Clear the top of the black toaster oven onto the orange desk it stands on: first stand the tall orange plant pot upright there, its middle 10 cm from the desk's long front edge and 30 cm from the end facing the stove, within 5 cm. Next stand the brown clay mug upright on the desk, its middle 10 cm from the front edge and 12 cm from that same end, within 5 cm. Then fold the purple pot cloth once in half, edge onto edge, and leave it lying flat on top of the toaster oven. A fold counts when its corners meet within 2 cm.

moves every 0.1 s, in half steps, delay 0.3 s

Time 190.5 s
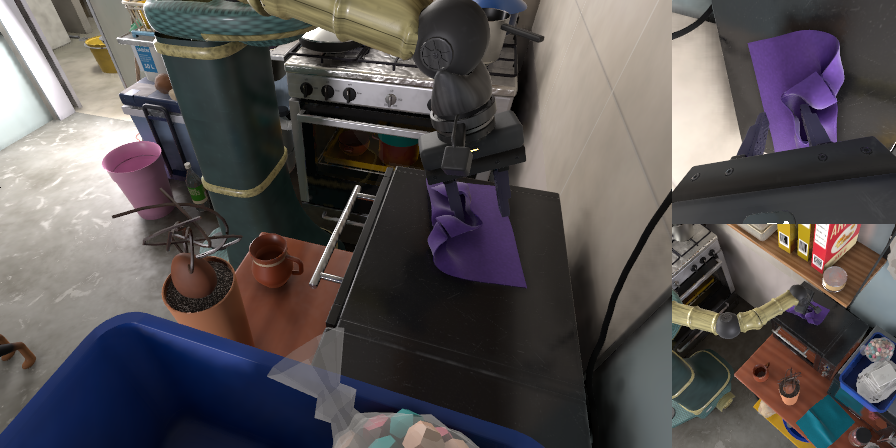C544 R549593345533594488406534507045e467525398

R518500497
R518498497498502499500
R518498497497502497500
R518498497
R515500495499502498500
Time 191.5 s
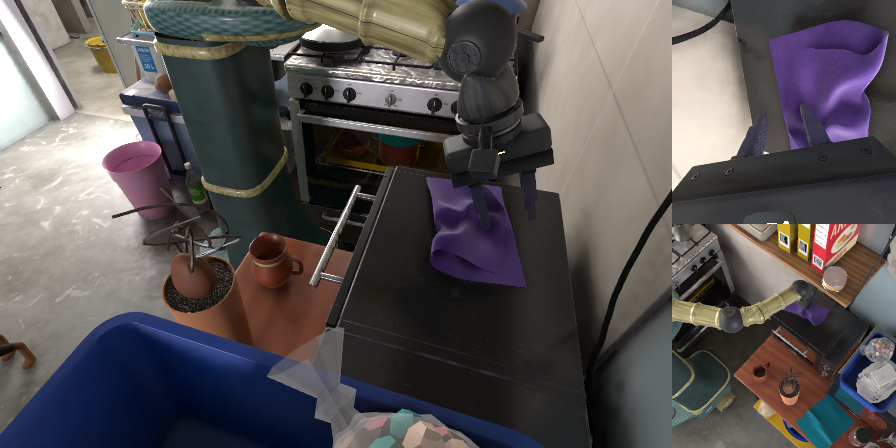C544 R557593344535592485407537509045e475526399

hold
hold
hold
R498492501498500501500
R497484503499500502495
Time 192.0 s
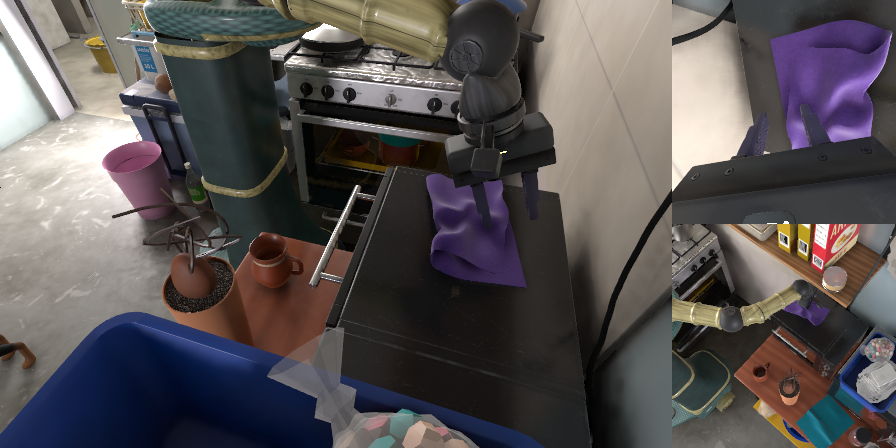C544 R558593344535592485407537509045e475526399

R491472505497502505500
R486464508496502507483
R473462514495504510500
R461470522491504513485
R457476525489504514500e463456503
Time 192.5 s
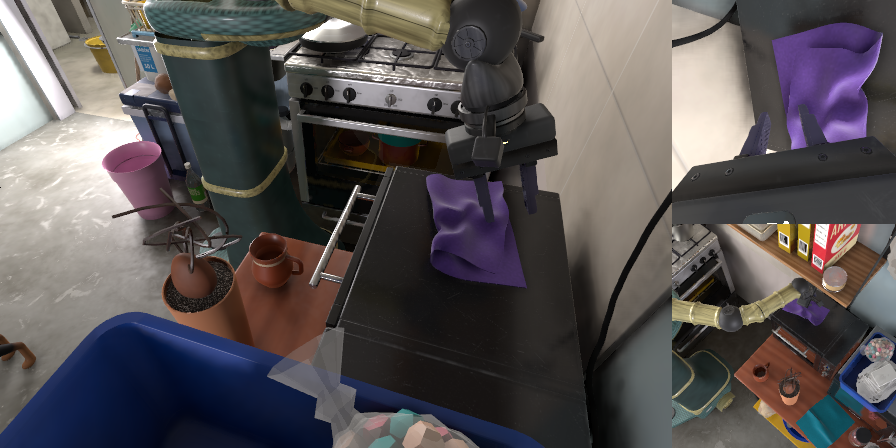C544 R557589344533593484407535509040e474523399

R462480526491506511495
R472486519492504509500
R481492512496502507500
R492496507
hold
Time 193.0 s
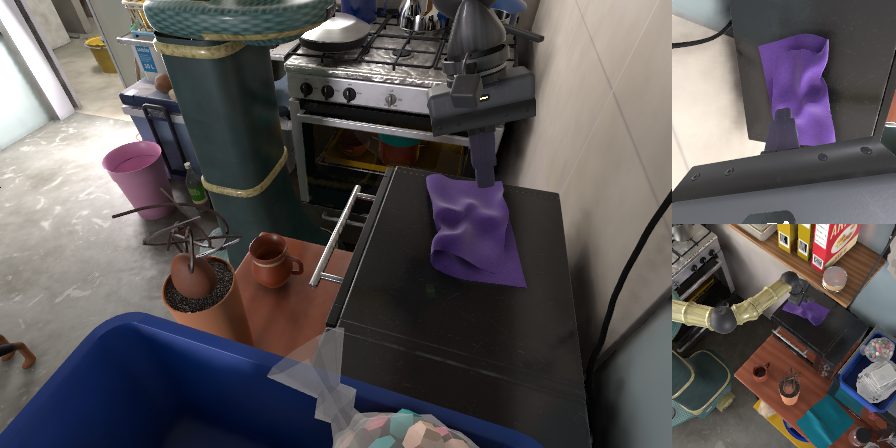C544 R548581350523594475404526511000e466511400

hold
R500500500500504500500
R498500501502508499500
R496502499504512501500
R495504497506520500500
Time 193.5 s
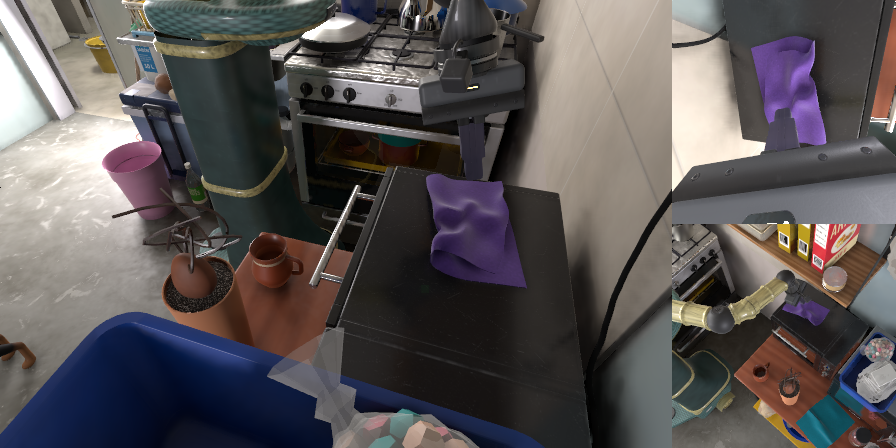C544 R545580351519594473403523512000e464508401

R496506499509526502500
R494506500511530501500
R491506498511532501500
R491508498511532501500
R492508500511532501500
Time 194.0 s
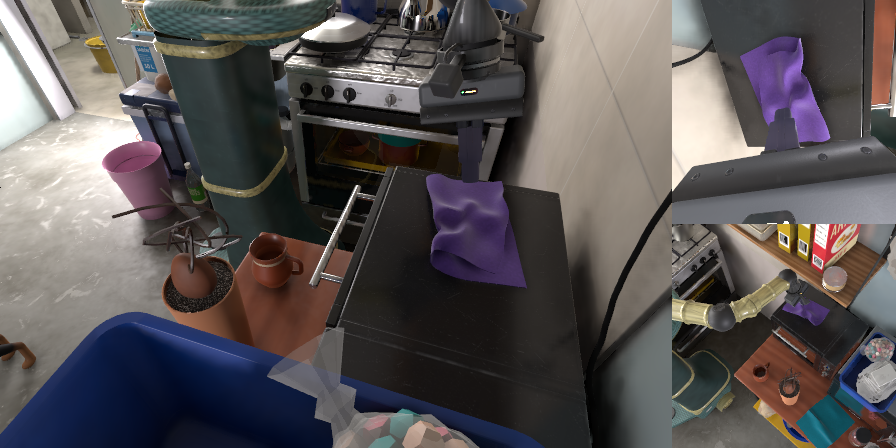C544 R544581351515596475406522527000e467508401

R491506498511532501500
R491506498511532501500
R494508500511532501500
R494508500513534500500
R492506500513534500500
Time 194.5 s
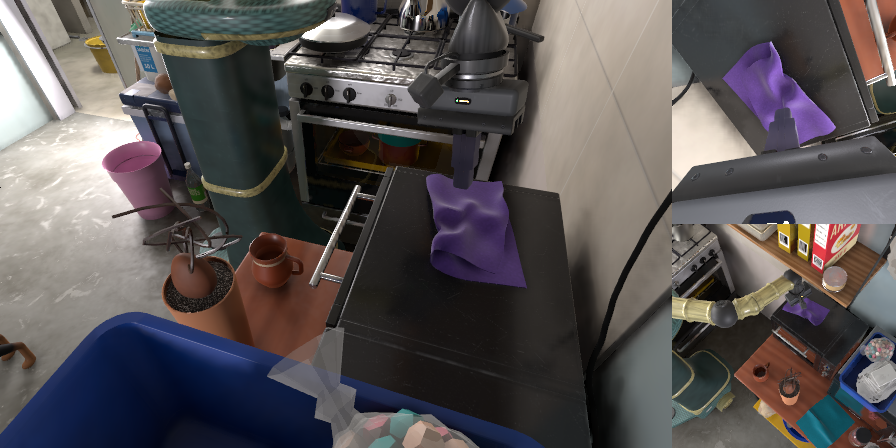C544 R542583350506598482421516560000e471510401

R494506500511532501500
R494506500511532501500
R494506500511532501500
R494510500509530502500
R496522499509524502500
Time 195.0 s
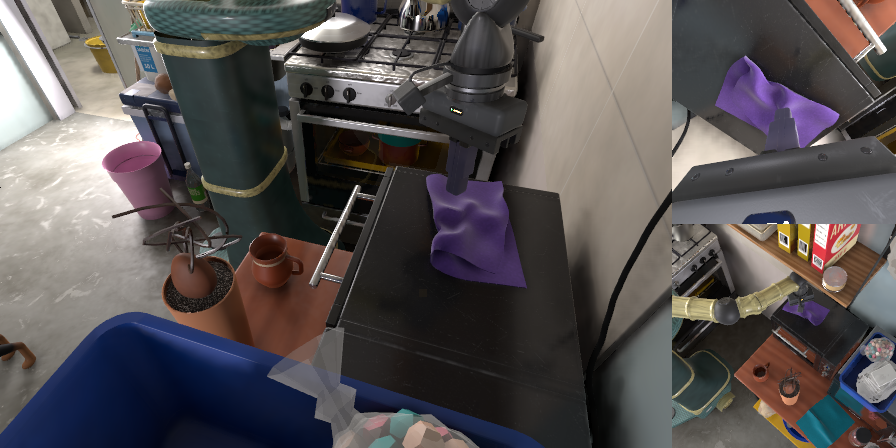C544 R540585351502600492444507583000e476512401

R498534501506516500500
R498532501
R498524501
hold
R500502500
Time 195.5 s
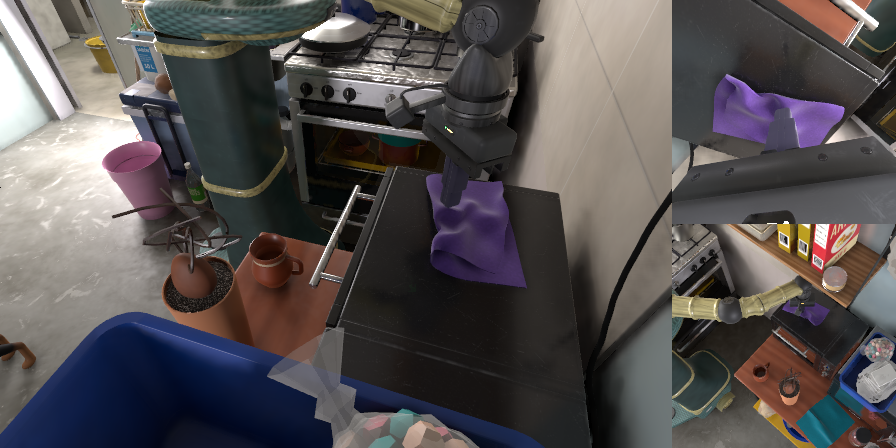C544 R539591351500600500464500593000e479517401

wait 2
R500502500
R500506500
R500508500
R500510500
R500510500
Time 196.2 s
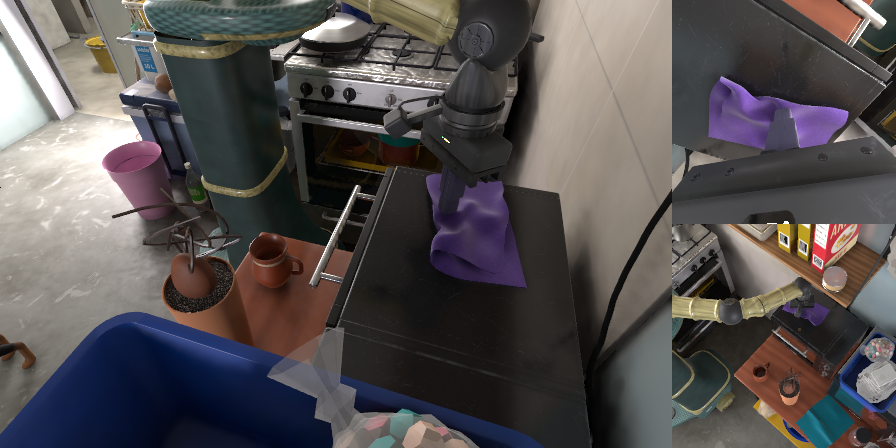C544 R539594351500600499464501593000e479519400

R498510501
R498510501
R500510500
R500510500
R500510500
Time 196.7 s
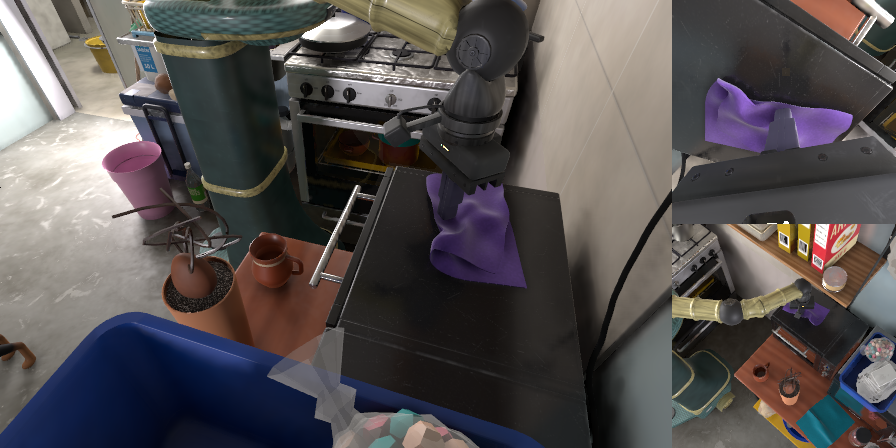C544 R539596351500600499464501593000e480521400

R500500500
hold
hold
hold
hold
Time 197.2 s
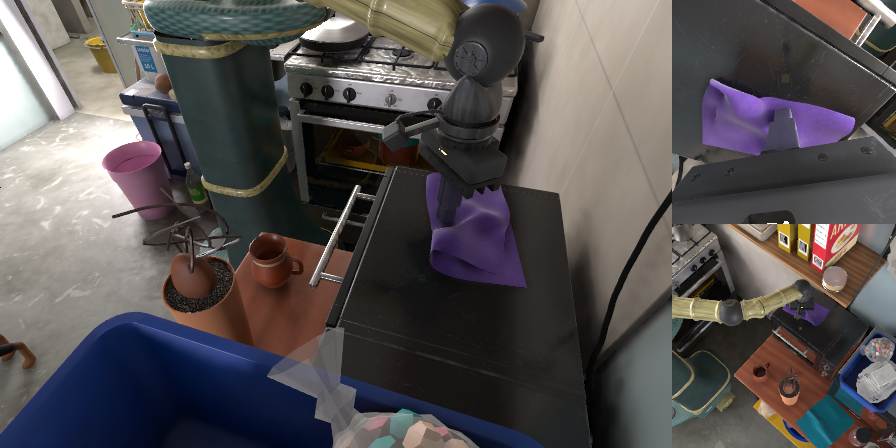C544 R538598351500600499464501593000e480522400

hold
R503500495500500500512
R505500490500500500527
R506500486
R506500484498500501517
R506500484
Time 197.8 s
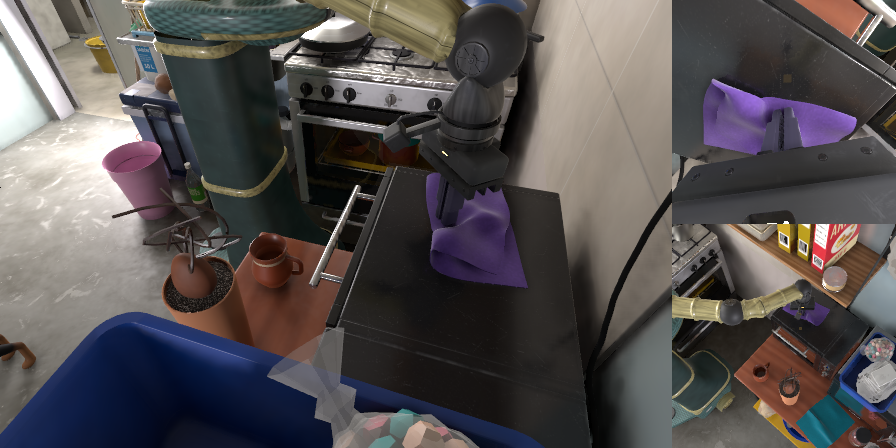C544 R539598350500600499464501593004e480522400

R506500486498500499515
R507500483
R507500481499500498516
R507500483
R506500486498500501512
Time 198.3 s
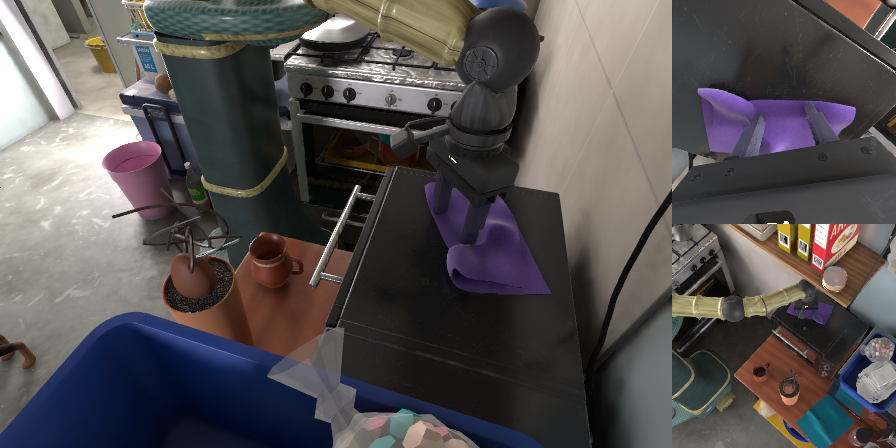C544 R540598346500600498464502593057e485524401

R506498486
R505494488
R501480498496500499500
R496464507495500497500
R491452511495500497500
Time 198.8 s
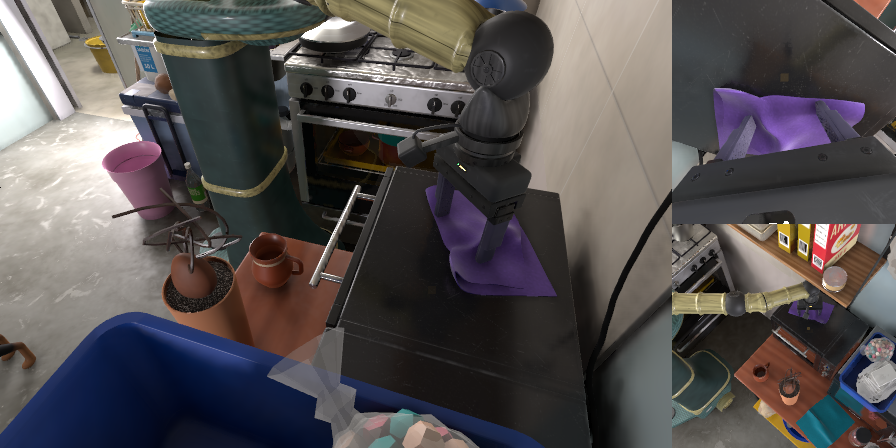C544 R542597341501600498464502593085e492528403

R493454512495500497500
R497466511
R497478509498500499500
R497488505
hold
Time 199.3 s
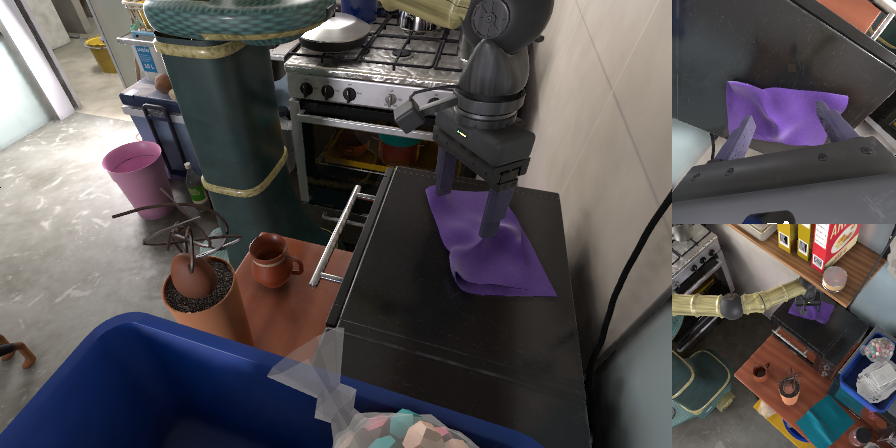C544 R541587343503600493464507593085e485519402

hold
hold
hold
R500500500500496500495
R502500499501492502480
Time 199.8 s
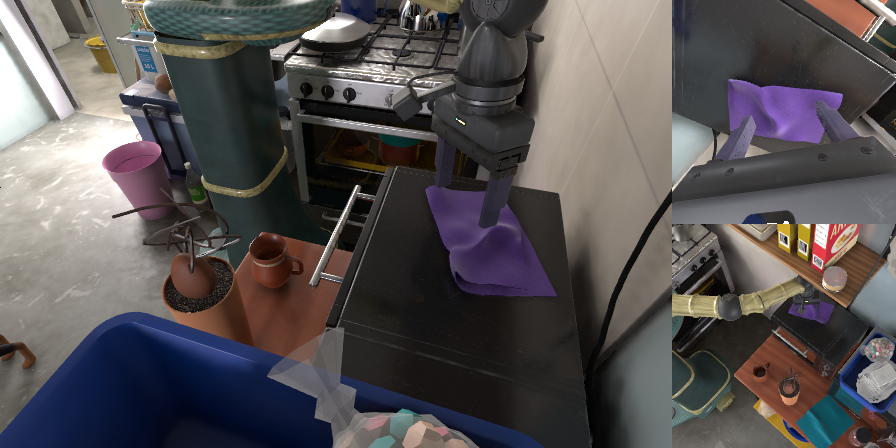C544 R541585344503600492464508593085e482516401

R502502499502486501500
R504506499502480501476
R504508499503474503500
R504508499503470503476
R504508499505468503500
R502510499505470503492
